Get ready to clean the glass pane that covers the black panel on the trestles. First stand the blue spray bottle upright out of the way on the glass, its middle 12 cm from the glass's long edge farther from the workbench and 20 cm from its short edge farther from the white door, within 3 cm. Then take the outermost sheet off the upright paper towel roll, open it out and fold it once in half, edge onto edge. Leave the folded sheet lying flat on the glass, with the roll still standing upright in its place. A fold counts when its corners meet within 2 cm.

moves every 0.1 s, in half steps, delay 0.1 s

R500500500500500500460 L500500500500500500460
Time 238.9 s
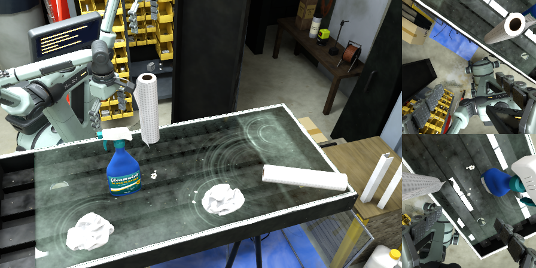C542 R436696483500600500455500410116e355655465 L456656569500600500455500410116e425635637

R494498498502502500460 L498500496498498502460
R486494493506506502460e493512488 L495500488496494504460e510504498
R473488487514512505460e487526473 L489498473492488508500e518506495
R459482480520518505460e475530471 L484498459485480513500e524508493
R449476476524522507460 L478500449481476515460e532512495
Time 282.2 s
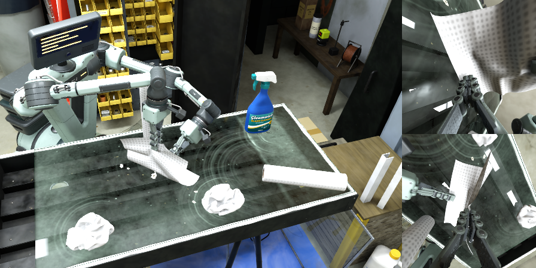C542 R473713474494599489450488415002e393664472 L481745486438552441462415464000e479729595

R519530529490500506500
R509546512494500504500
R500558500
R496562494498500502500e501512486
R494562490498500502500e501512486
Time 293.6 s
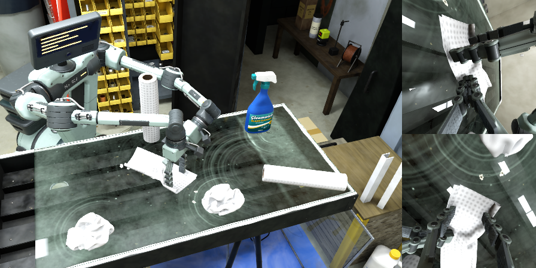C542 R489744467500600500449499414066e404681468 L481745485438553442462415463000e479729594

hold
R502504500
R502504500500496500500
R504504500500494500500
R506504500500492500500
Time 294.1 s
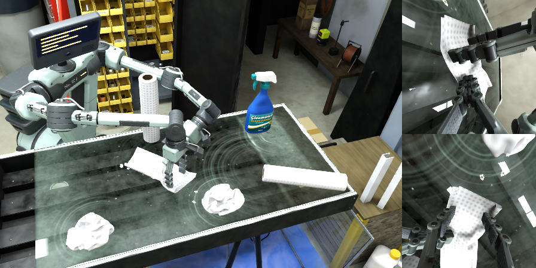C542 R489745468500600500449500414066e404682468 L481745485438553442462415463000e479729594

R508504502500490500500
R508504502500490500500
R510504502500490500500
R510504502500488500500
R508504504500488500500
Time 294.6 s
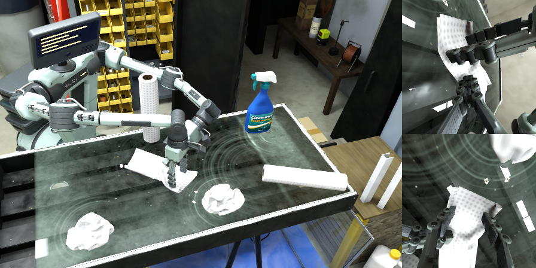C542 R491745468500600500458500409066e406683469 L481745485438553442462415463000e479729594

hold
hold
hold
hold
R502500500
R502494498
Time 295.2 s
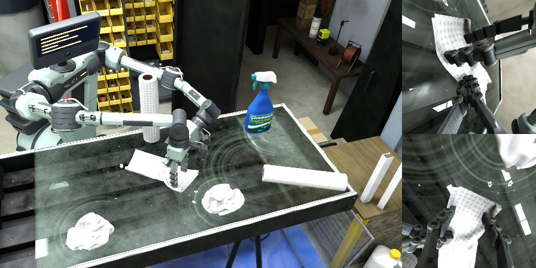C542 R492745469500600500462500407066e407683470 L481745485438553442462415463000e479729594

R502484498
R504474498500500500512
R508470494
R514468491
R519470487
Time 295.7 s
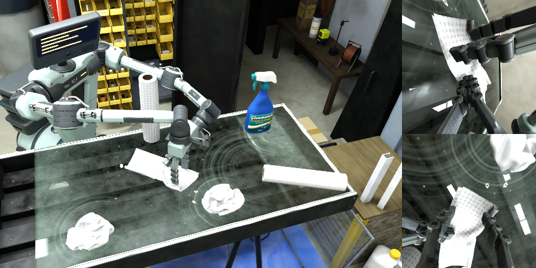C542 R493740468500600500462500407066e408682471 L481745485438553442462415463000e479729594

R519474487
R517482489
R510488492
R506494496
hold
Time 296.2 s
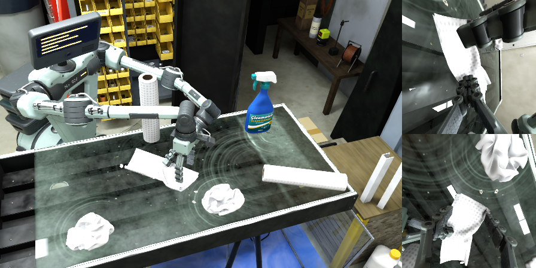C542 R497734465500600500462500407078e414684477 L481745485438553442462415463000e479729594

hold
hold
hold
hold
R498506498500506500500
R496512498500512500500
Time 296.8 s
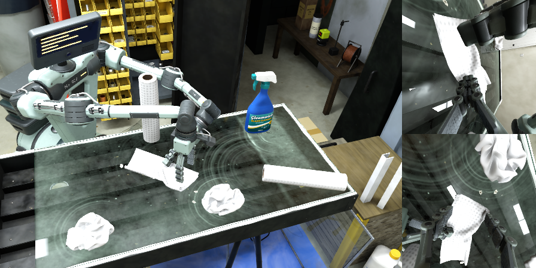C542 R497733465500600500462500407078e414684478 L481745485438553442462415463000e479729594

R494520496500516500500
R492526494500520500500
R492528492500514500500
R494526494500506500500
R496524494
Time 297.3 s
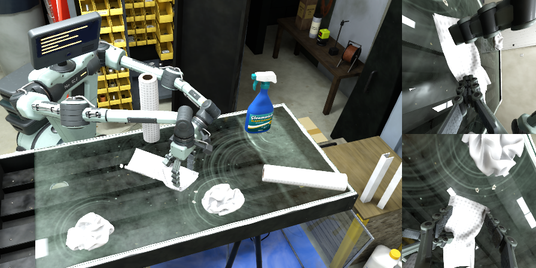C542 R495738464500600500450500413078e411684474 L481745485438553442462415463000e479729594

R496524494
R498522496
R498518496
R498512496
R498508498
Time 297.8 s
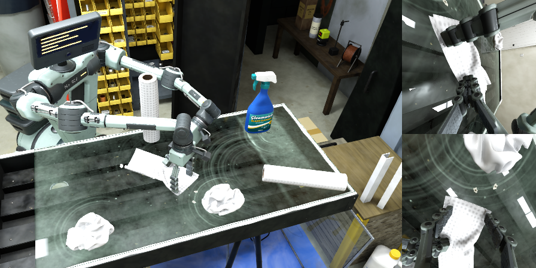C542 R494744462500600500449499414078e410686472 L481745485438553442462415463000e479729594

hold
hold
R500494498
R500482500500500500490e502488508
R494468504500500500490e496478506
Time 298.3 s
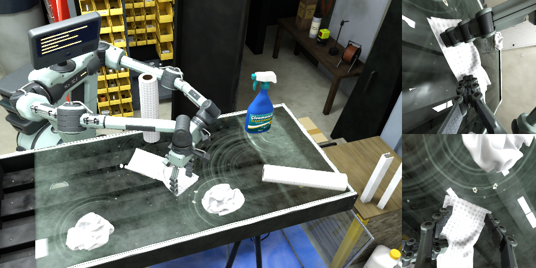C542 R494745462500600500449500414078e410686471 L481745485438553442462415463000e479729594

R486460509500500500490
R475462515
R469468521500500500470
R463482524
R461500524502500502500
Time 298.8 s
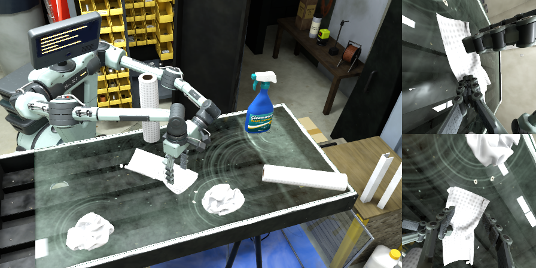C542 R489735465500600499449499414068e404679470 L481745485438553442462415463000e479729594

R469514515
R482522503
R488528497
R492528498
R494524500
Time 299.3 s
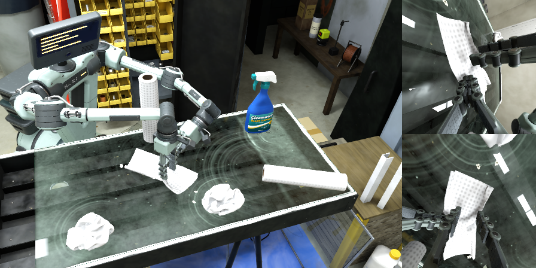C542 R482739468500600500449500414040e397678464 L481745485438553442462415463000e479729594

R494520498e494500496
R494516498
R498510500
R500506500
R500502500
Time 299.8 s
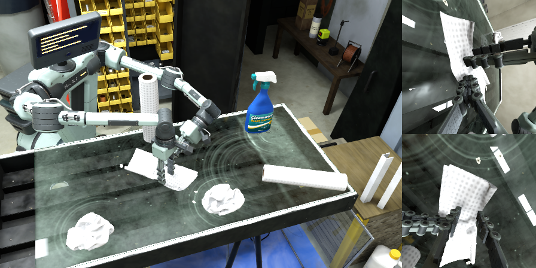C542 R481744468500600500449500414040e396679463 L481745485438553442462415463000e479729594

R500496500
R500488500
R498474502
R494464504
R486462507
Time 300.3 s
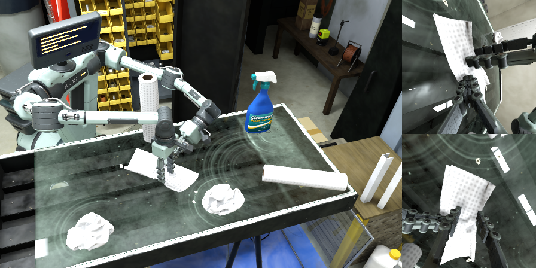C542 R480741468499600500449500414040e396678463 L481745485438553442462415463000e479729594

R477462513
R469468521
R461478524
R453486526e458478490
R451490528
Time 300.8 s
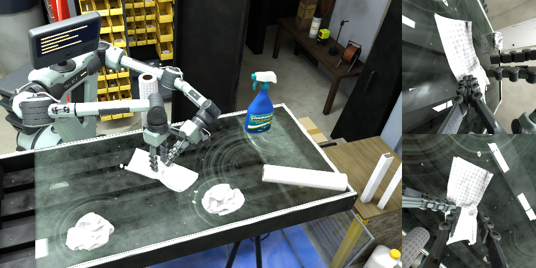C542 R473732473500600500449500414040e389673462 L481745485438553442462415463000e479729594

R459494524
R473498517
R488500509
hold
hold
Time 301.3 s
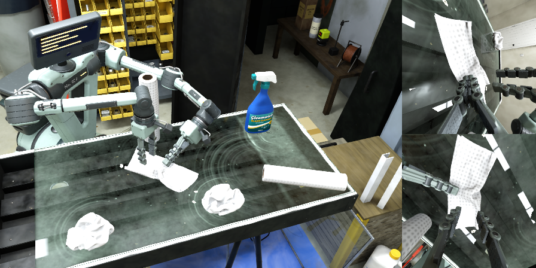C542 R464730478500600500449500414040e381670460 L481745485438553442462415463000e479729594

hold
R490504506500496500530
R477508511500494500500
R465512518500490500500
R455516526500488500500
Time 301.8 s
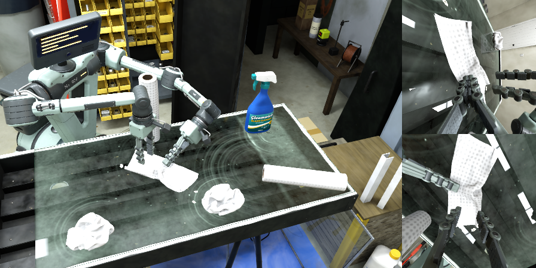C542 R461731480500600500451500413040e379670459 L481745485438553442462415463000e479729594

R455520528500488500500e466498488
R461522524500490500500
R473524517502494502500
R486528509
R494530506
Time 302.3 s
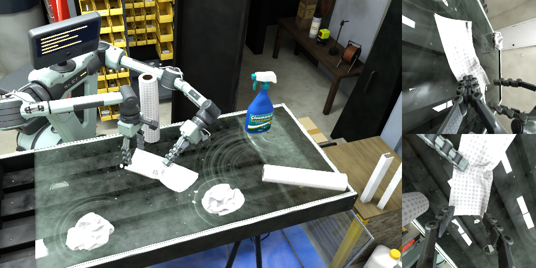C542 R451737486500600500460500408070e372671455 L481745485438553442462415463000e479729594

R496528504500500500500
R498522502
R500518500
R500516500
R498512500
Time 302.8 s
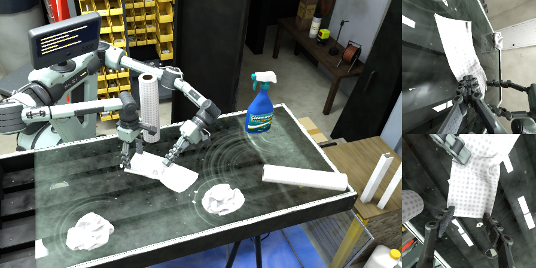C542 R450743487500600500460500408070e372673454 L481745485438553442462415463000e479729594

hold
R500500500
R502494500
R502484498500500500490
R504472494500500500490e498486508
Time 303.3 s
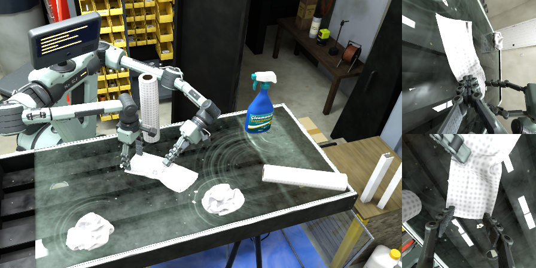C542 R450744487500600500460500408070e372674454 L481745485438553442462415463000e479729594

R511464488500500500490
R521462483
R527466477500502500460
R539480470500504500460
R550492464500508500460
